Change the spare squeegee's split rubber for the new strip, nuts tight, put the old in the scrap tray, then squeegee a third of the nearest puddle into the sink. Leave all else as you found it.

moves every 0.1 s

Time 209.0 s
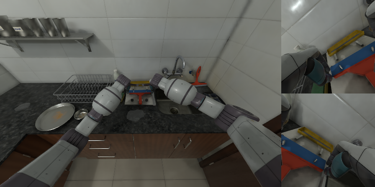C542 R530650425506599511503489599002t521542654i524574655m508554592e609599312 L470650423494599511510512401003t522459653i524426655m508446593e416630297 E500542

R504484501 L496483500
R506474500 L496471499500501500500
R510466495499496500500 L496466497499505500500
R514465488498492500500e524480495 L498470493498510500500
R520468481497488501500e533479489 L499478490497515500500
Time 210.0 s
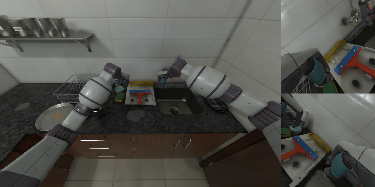C542 R546622409501600504469497595003t521542653i524575655m508554593e633583302 L470630415498600506468505405004t521459654i524426655m508446593e404622300 E500542

R520477477496486501500 L503486487495519499500
R514483482496489501500 L503486486496519499500
R507491490 L503490489497516499500
L501493493497512499500
L500496497497507499500
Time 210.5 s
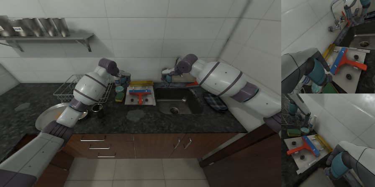C542 R551616402500600501457500590003t521542653i524575655m508554593e640578296 L471624409500600501444500417004t521459654i524426655m508446593e400617302 E500542

hold
hold
hold
hold
Lt500505501i499492502m500500505
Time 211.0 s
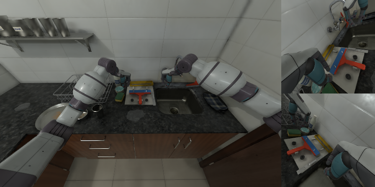C542 R551616402500600500457500590003t521542653i524575655m508554593e640578297 L471624409500600500443500418004t521459654i524425655m508446593e400617302 E500542

L500501500t499522503i499475504m499494527
Lt500541501i500458501m497466552
Lt500547498i504457497m497438553
Lt501535495i507469495m499437533
Lm501460511
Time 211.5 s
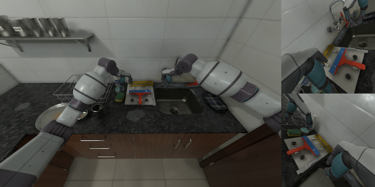C542 R551616402500600500457500590003t521542653i524575655m508554593e640578297 L471624409500600499443500418111t522510653i528374654m506384655e400617302 E500542

Lm501478501
hold
Li500499500
Rt500497501i500504501m500500502 Lt500501500
Rt500483503i501520503m499503518
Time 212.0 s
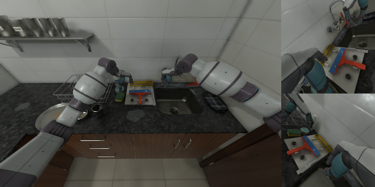C542 R551616402500600500457500590005t521540654i524577656m508554594e640578296 L471624409500600500443500418120t522514651i530370653m506370655e400617302 E500542

Rt500464502i503536502m498524546
Rt500453499i508544499m500552557
Rt500460496i508536496m501564541
Ri507521496m502547518
Rm502530501
